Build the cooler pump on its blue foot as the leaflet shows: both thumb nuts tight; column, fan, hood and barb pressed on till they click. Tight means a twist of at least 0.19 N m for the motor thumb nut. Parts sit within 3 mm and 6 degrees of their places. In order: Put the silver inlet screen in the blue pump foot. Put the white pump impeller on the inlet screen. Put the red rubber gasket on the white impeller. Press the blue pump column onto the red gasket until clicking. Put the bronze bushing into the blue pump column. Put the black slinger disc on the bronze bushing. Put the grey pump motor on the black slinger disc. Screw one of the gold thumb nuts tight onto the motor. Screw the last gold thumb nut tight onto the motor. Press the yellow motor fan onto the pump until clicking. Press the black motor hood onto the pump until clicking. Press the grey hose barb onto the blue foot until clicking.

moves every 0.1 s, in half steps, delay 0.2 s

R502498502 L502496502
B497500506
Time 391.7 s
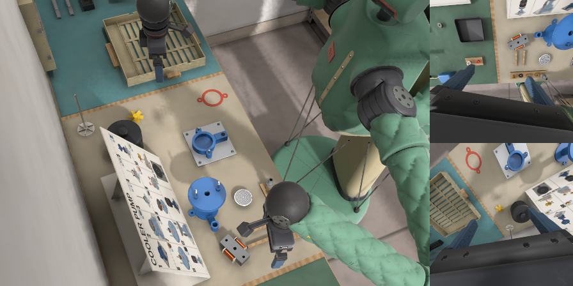C558 R471746475500600500510500401110e492741589 L545761350500600500490500600110e654761318

B490499520
B482499537
B475498551
B471498558
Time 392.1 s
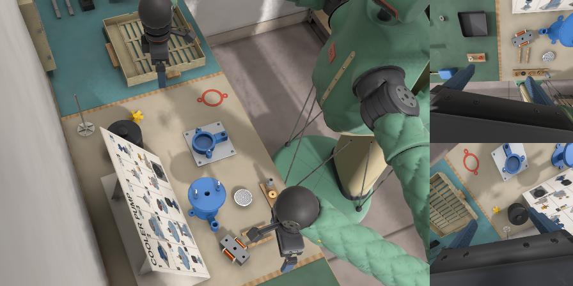C558 R475747468501600500514500401110e492741585 L553761346501600500486500599110e661761318

R504496504 L504496504 B471498557
B476498547
B483499534
R490502506 B492500516
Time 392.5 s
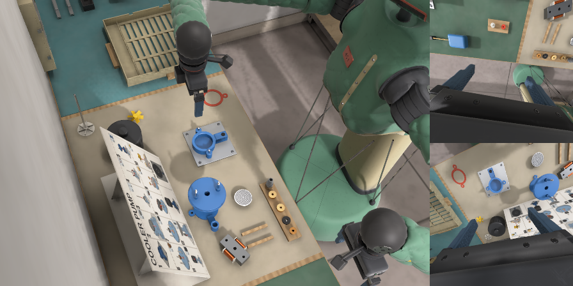C558 R498746443500600500530500405110e494741562 L595761335500600501470499595110e702761325

hold
hold
hold
hold
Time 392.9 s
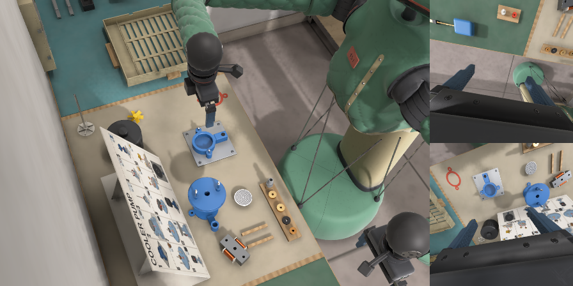C558 R502747438501600500534500406110e496742554 L604761334500600500466500594110e717760329

hold
hold
hold
hold
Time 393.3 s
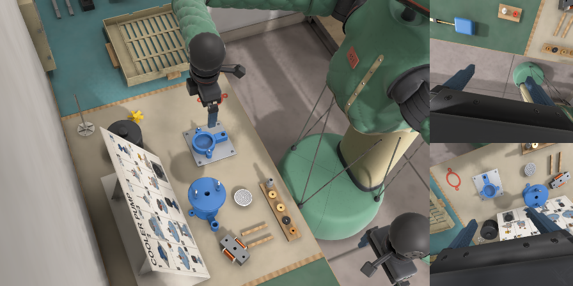C558 R503746437500600500534500406110e496741553 L605761334500600500466500594110e718761329

hold
R500498504500500500460 L502498504500500500460
R490500508500502500460e502486504 L494502514500502500500
R472504514500504500460e504466520 L482508526500504500500
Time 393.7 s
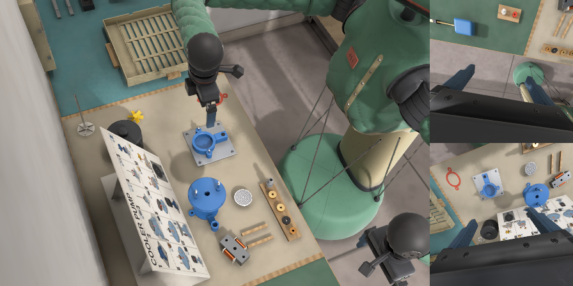C558 R503747438500600500534500406110e496741553 L604761334500600500466500594110e718761329

R444510526500506500460e506444538 L462520544500508500500
R422516534500508500469e510432548 L446530560500512500500
R410518538498510500500e514432544 L438536572500514500500
R408520537498512500500e510466530 L434538576500516502500e438472484
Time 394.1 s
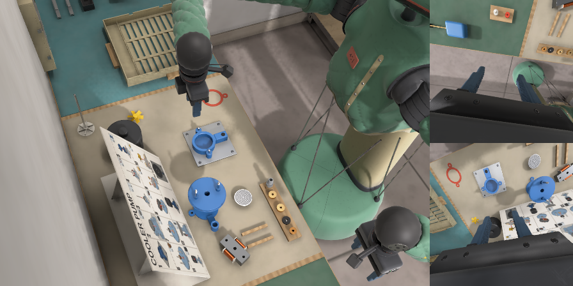C558 R496748440500600501531501405046e497734560 L600764339500600501469499595070e714759328

R406518537498512502500e500494506 L434538576500516502500e438452486
R406520535500510502500e494520506 L428538580500516502500e430436488
R408518537500510502500e494526500 L415548594500518500500
R402520539500512500500e494524496 L409548602498520500500e398406489
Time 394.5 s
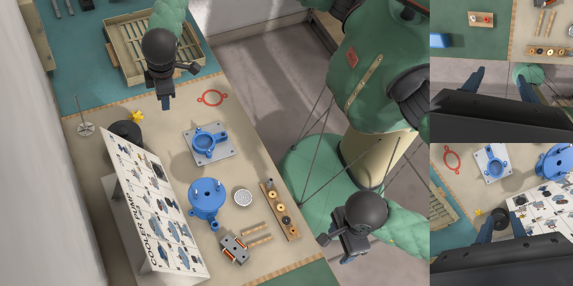C558 R474754448501600500523500403036e498725569 L587772352500600501479499598070e705755325

R402522539498512500500e496520490 L426542584500516500500e412418498
R406516535500512502500 L436536574500516502500e414430502
R412512534500510502500 L438536570500516502500e406444503
R412514534500510502500 L436536570502514502500e396444507
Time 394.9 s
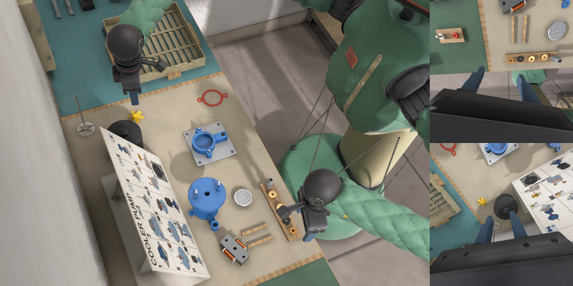C558 R452759455501600500514500401036e497729571 L569782370501600500492500600070e688738323

R408520535500512502500 L432540572502514502500e392430515
R408522535500512502500 L432540574500516502500
R410522536498510502500 L434538576500516502500e382434529
R416520532498510502500 L434536576502514502500e380434537
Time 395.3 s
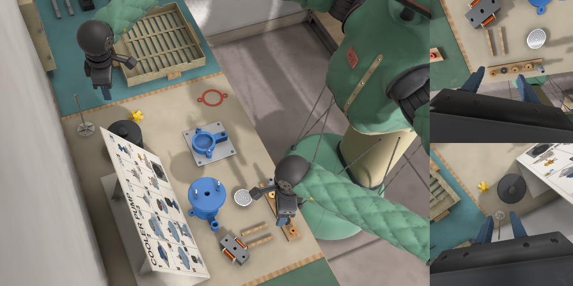C558 R432763462501600500506500400036e497731570 L555791385501600500503500600070e668725325

R440512524 L438534572502514502500e384452537
R464506516500504502500 L444534566500514502500e388462541
R484498508 L458526552500510500500e408460541
L472514538500506500500e434472532
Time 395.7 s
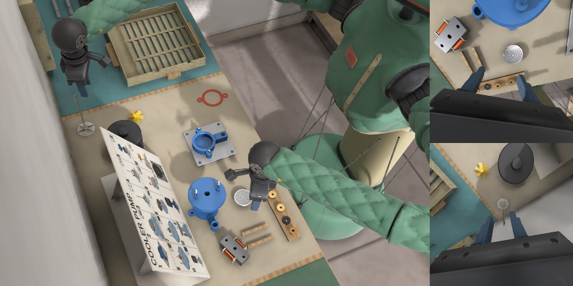C558 R416767468501600499500499400036e496733565 L541800399501600500514500599070e646711332

L488504520502504502500e464494514
Le480504504
hold
hold
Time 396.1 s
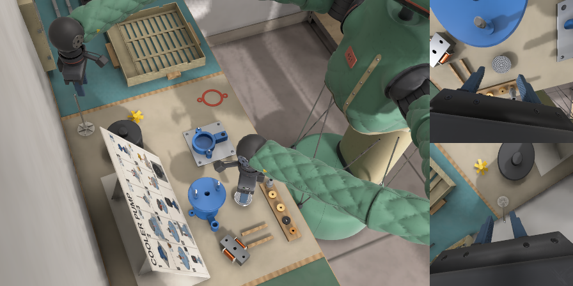C558 R415767468500600499500499400036e496734564 L535803405500600500518500598070e634705338

hold
hold
R504496506 L502494504
L504492506
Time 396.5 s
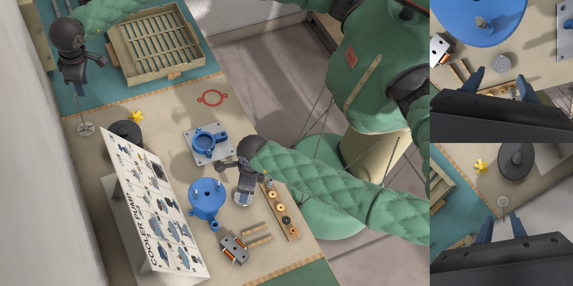C558 R415767468500600500500500400036e496734564 L535803405500600501518499598070e634705337

hold
hold
hold
hold
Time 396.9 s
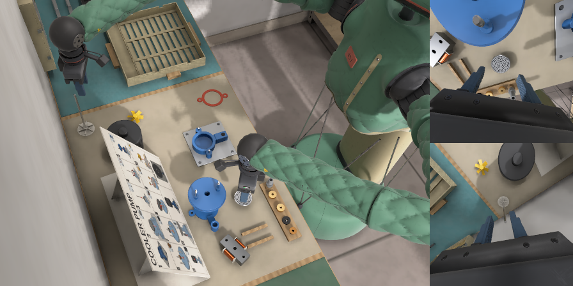C558 R415767468500600499500499400036e496733565 L536802406500600501518500598070e634705337

R502496504
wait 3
R502498502 L502498500
R504498498 L504498498 B500498500
R506498494 L504496494 B500496500
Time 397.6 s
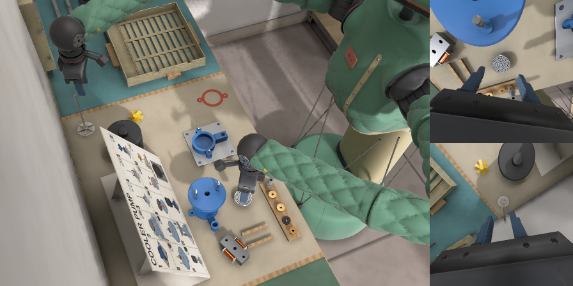C558 R415767468500600499500499400036e496733565 L536802406500600501518499598070e634705337

R508496492 L506496492 B500494500
R508496490 L508496488 B501492500
R510496484 L510496484 B501489500
R510498480 L510498480 B501488500
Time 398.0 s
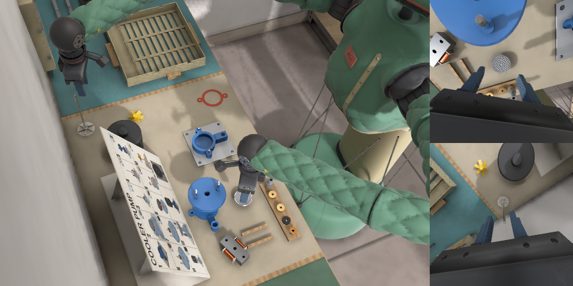C558 R415767468500600500500500400036e496733565 L536802406500600501518499598070e635705338

R512498478 L512498478 B501487500
R514496476 L512496476 B501485500
R514496474 L514496474e510518490 B501484500
R514498476 L514496474498500500500e510520490 B501484500
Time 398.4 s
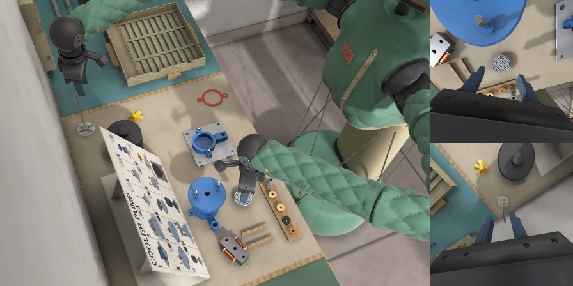C558 R415767468500600499499499400036e494733566 L536803406500600501518499598070e638707341

R514498474 L514498472 B501484500
R514498472 L512496472 B501484500
R514496474 L512496474 B501484500
R514498476 L514496474 B501485500
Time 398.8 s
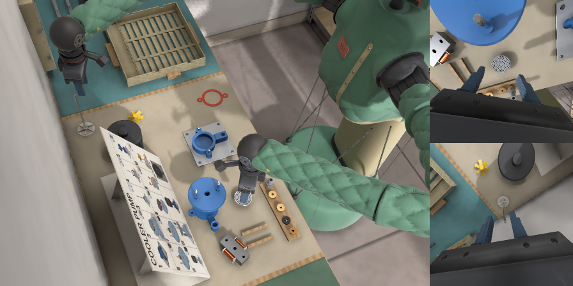C558 R415767468500600499500499400036e492733568 L536803406500600500518500598070e641710345

R512498480500500500500 L512496478 B500486500
R512496478 L512498478 B500487500
R512496482 L510498482 B501488500
R508496486 L508496486 B501490500
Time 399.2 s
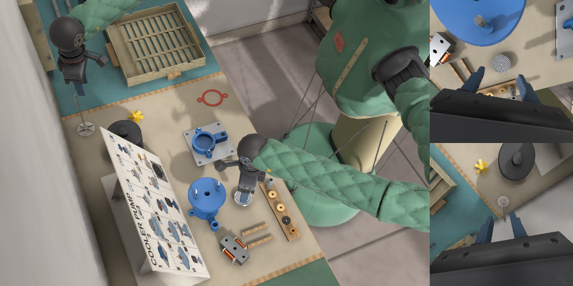C558 R415767468500600500500500400036e490733570 L536802406500600500518500598070e644712349

R506498488 L506496488 B500492500
R506498492 L506496492 B500495500
R508496496 B501497500
hold
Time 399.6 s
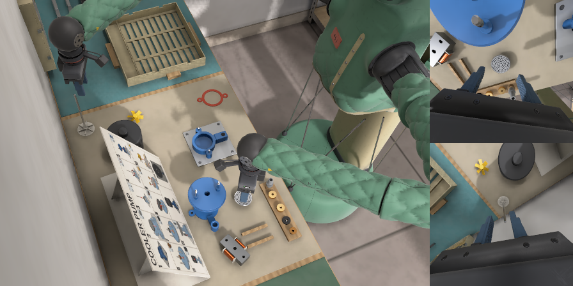C558 R415767468500600500499500400036e489733571 L536802406500600500518500598070e646713352

L500498502
hold
hold
L502498504
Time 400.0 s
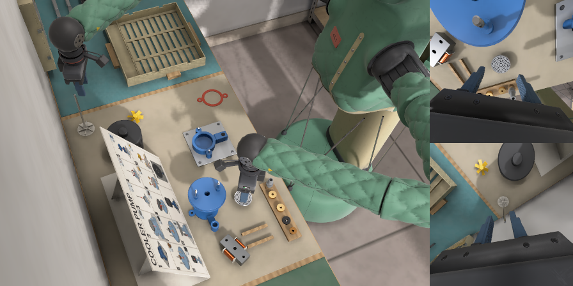C558 R415767468500600500500500400036e488733571 L536803406500600500518500598070e646714352

L502506502
L500518500
L500534500
L500544500
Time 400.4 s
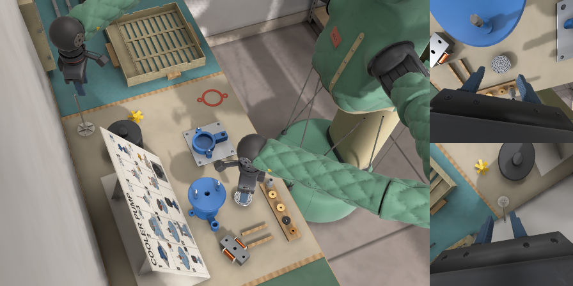C558 R415767468500600500500500400036e488733571 L536803406500600500518500598070e645714352

L502544500
L502536500
L502526502
L502520502
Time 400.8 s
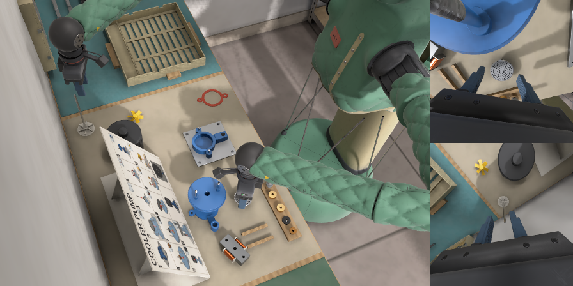C558 R415767468500600500500500400036e488733571 L535813405500600500518500598070e643716352

L502510502
hold
L500496502
hold
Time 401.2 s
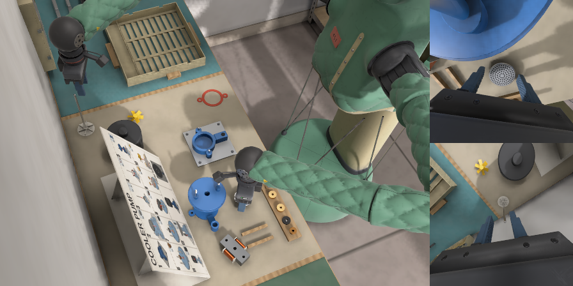C558 R415767468500600500500500400036e488733571 L535817405500600500518500598070e641717351

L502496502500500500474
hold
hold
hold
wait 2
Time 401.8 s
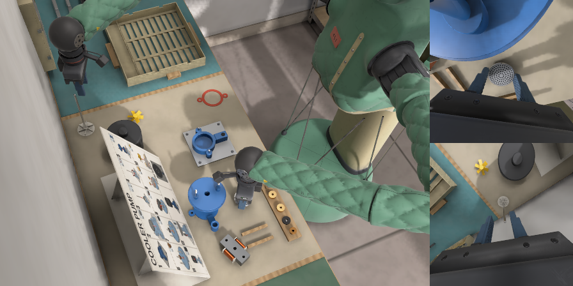C558 R415767468500600500500500400036e488733571 L535817405500600500518500598054e641717351

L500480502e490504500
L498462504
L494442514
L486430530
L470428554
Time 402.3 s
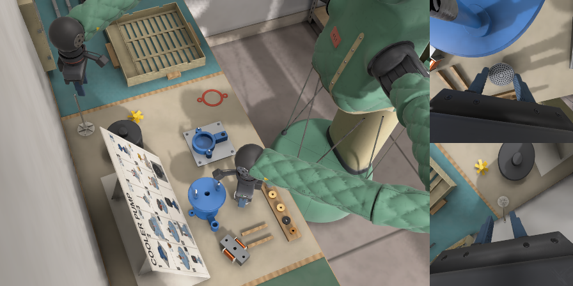C558 R415767468500600500500500400036e488733571 L535813405500600500518500598054e642717351

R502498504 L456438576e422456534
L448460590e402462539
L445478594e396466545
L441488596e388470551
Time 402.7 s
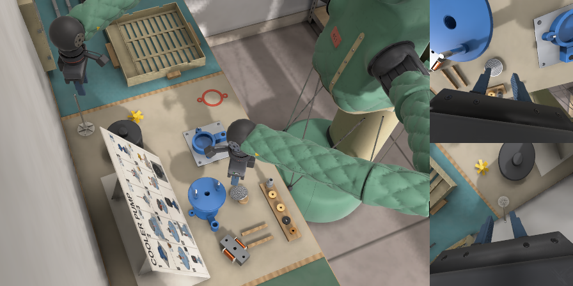C558 R415767469500600500500500400036e488733571 L527799417500600500518500598044e635707356

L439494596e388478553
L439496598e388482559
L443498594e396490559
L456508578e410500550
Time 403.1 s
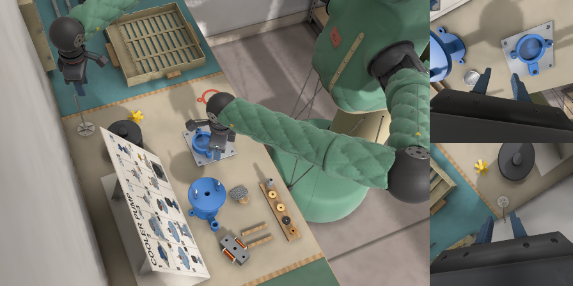C558 R415767468500600500500500400036e488733571 L514798437500600500518500598044e614699367

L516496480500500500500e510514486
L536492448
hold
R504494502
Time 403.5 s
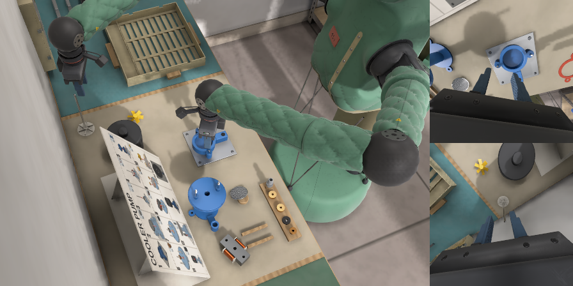C558 R415768468500600499500499400036e489733570 L511798442501600499517501598044e603697373

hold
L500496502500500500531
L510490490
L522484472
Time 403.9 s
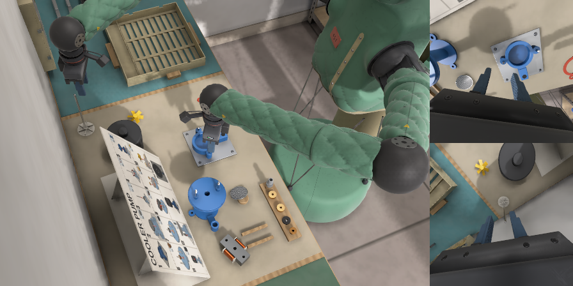C558 R415767469500600500499500400036e488733571 L511798442501600500518500598044e606698371

L534476452
L542470438
L548466428
L550472428e570528462
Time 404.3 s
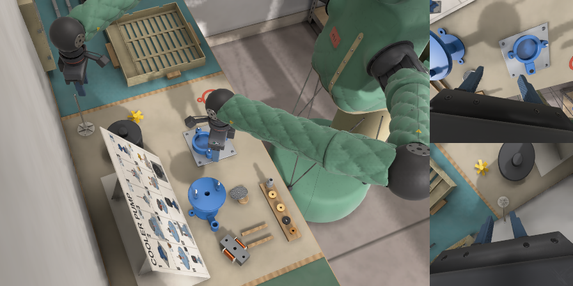C558 R415767468500600500500500400036e488733571 L516795434500600500518500598075e614698367

L550492424e566540460
L546520428e554544464
L538544440e536544472
L528556456498500500500e518540478
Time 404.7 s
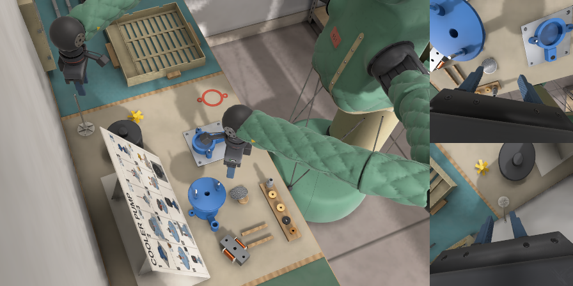C558 R415767469500600500499500400036e488733571 L527792418500600500518500598075e632703359

L518544476
R502496504 L514526488
L508510496
hold
